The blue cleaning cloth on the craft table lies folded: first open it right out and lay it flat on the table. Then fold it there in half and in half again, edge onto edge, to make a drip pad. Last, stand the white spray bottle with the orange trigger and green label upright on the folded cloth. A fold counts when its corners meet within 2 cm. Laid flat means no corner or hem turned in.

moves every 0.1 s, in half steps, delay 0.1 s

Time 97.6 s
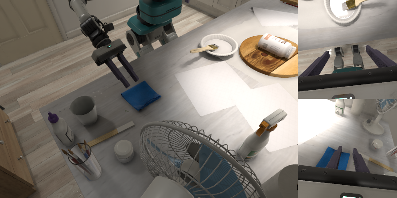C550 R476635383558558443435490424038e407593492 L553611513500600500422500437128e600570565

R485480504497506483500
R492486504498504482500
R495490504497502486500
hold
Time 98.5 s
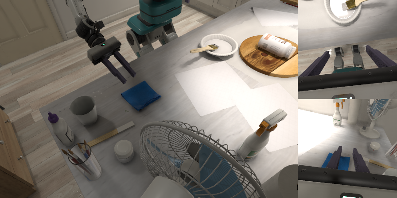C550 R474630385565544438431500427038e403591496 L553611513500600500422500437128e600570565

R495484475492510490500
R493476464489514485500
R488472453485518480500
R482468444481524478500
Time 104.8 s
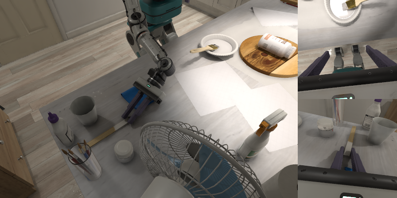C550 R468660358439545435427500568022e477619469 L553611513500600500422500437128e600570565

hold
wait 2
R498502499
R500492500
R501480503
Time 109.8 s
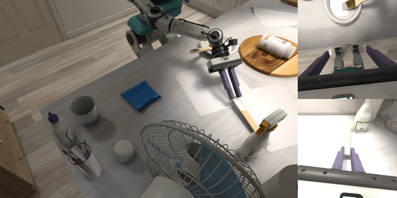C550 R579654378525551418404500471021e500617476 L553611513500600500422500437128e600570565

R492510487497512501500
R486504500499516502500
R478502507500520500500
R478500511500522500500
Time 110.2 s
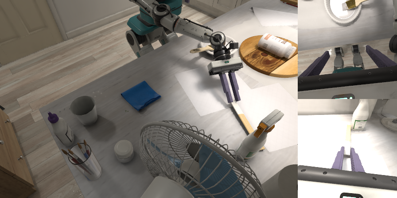C550 R577656376517550415402500481021e507616481 L553611513500600500422500437128e600570565

R483500515500518500500
R487500513500514500500
R488500506500510500500
hold
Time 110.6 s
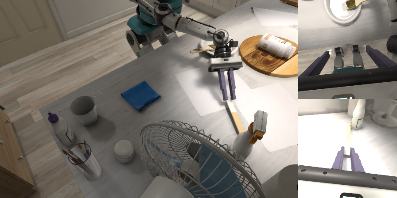C550 R574656379506550414400500493021e509616482 L553611513500600500422500437128e600570565

hold
hold
R492500483500494500500
R486500464500486500500
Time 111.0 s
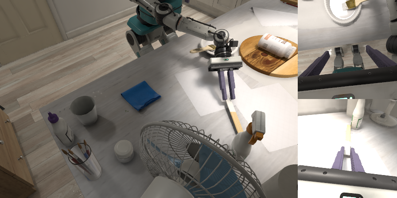C550 R573656379505550414400500494021e510616482 L553611513500600500422500437128e600570565

R485502458500482500500
R486500464500486500500
R482498483500500500500
R479498505500516500500
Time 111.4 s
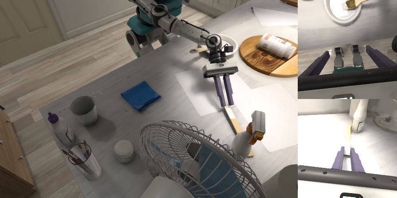C550 R569656371514551415401500484021e505616479 L553611513500600500422500437128e600570565

R477500516500522500500
R479498517500522500500
R479500517500520500500
R480498518502518501500
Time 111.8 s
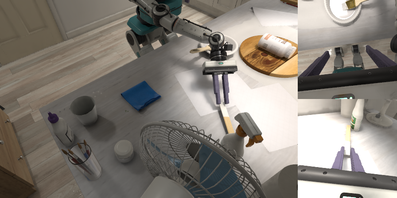C550 R565656374501551414400500499021e507616480 L553611513500600500422500437128e600570565

R484500513502514501500
R490500508500510500500
R494500505
R496498502500502500500
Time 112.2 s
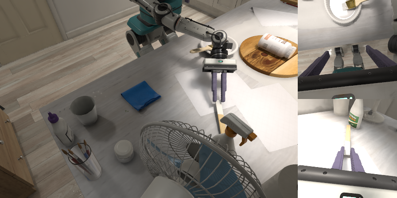C550 R562656376493551414400500508021e509616482 L553611513500600500422500437128e600570565

R498500499
hold
hold
R498500482500490500500
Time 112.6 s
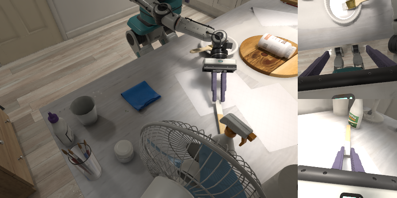C550 R562656376493551414400500508021e509616481 L553611513500600500422500437128e600570565

R497500462500480500500
R492500456500478500500
R488500458500480500500
R482500463498486499500
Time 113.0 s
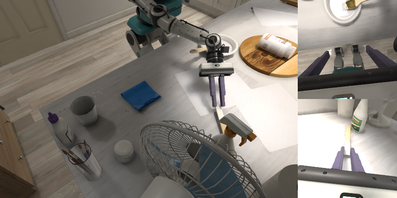C550 R561655369504551414400499496021e504616478 L553611513500600500422500437128e600570565

R476500471500494500500
R472496491503508499500
R467490509503522499500
R460490519504530501500
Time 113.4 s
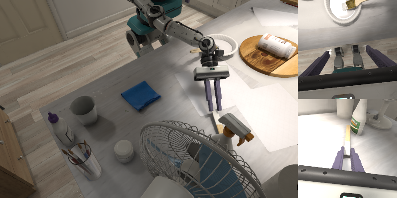C550 R556655364506552415400500493021e500616476 L553611513500600500422500437128e600570565

R463490523506530499500
R466490525506528499500
R469492525504524501500
R475494519504520501500
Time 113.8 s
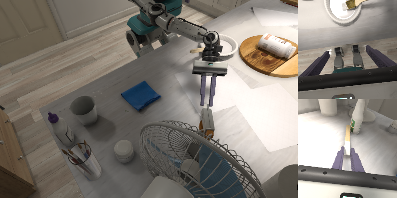C550 R547653370486555418402500517021e502614477 L553611513500600500422500437128e600570565

R481494514503514499500
R492496509
R496500502500502500500
hold
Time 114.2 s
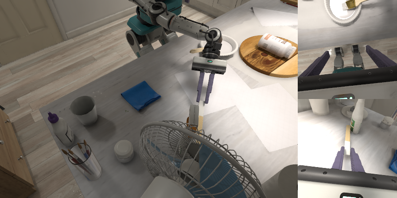C550 R544652372479557420403500525021e503613477 L553611513500600500422500437128e600570565

hold
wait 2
R492498504502506501500
R486496510503510499500
R478494519504516498500
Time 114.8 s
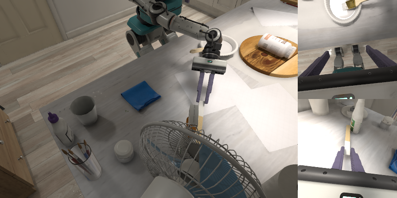C550 R544652372479557420403500526021e504612478 L553611513500600500422500437128e600570565

R475494522504518498500
R472494522504518501500
R474494523504514501500e478494490
R474494521503506499500e444502471
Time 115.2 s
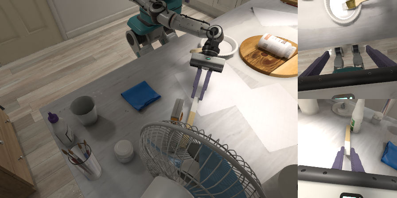C550 R539651376470559425407500537021e504611478 L553611513500600500422500437128e600570565

R471498517501498498500e425510465 Le500494500
R473498515501494498500
R470496516503494499500
R470500516502496501500
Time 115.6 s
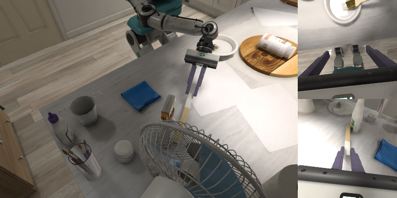C550 R533649381470560426407501538021e489612471 L552610513500600500422500437128e600570565

R471500514502496501500
R471498514503496499500
R471498514503496499500
R471498514502494501500
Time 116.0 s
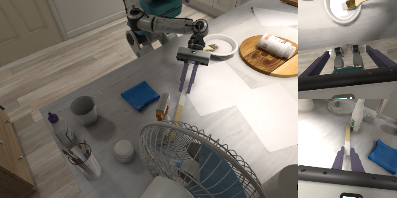C550 R527649384474561425406501533021e476614468 L553611513500600500422500437128e600570565

R471498514502494501500
R470498511503496499500
R473498511502496501500
R477500509502496501500
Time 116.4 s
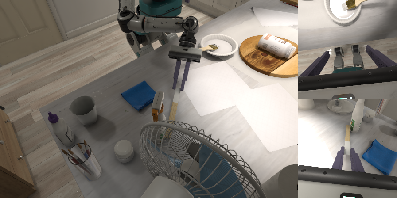C550 R520649387479562424404501528021e465615467 L553611513500600500422500437128e600570565

R483500508
hold
R497500501
hold
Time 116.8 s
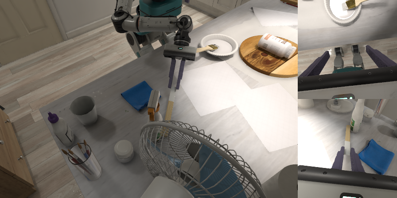C550 R517648389481562424403500525021e460615467 L553611513500600500422500437128e600570565

hold
hold
R507494505500500500500
R516488511500498500500
R527474524
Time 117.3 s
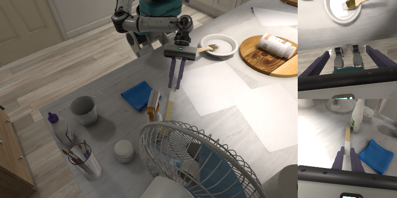C550 R517648389480563425403500525021e461615467 L553611513500600500422500437128e600570565

R531462533500498500500
R529450546
R523446555500504500500
R515452552499514502500
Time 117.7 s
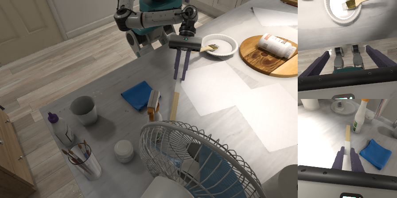C550 R523640396482563424403500524021e464612466 L553611513500600500422500437128e600570565

R505464545498524503500
R495476535496532502500
R486486524495536504500e541464504
R473498501495536504500e531454504 Le502496501
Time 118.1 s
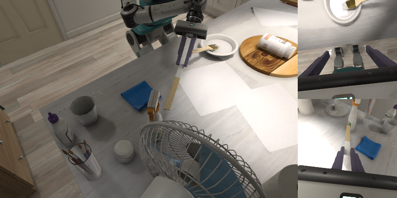C550 R525632407469561427408500539021e473609467 L553611513500600500422500437128e600570565

R460506480493536503500e525468505
R454516468495534504500
R450516460495528504500
R441522448495516504500
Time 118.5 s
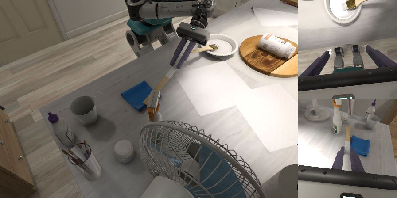C550 R517633404447557436423499563021e480602468 L553611513500600500422500437128e600570565

R429526437495506504500
R423528432495502504500
R426526432495502504500
R426526432495502504500
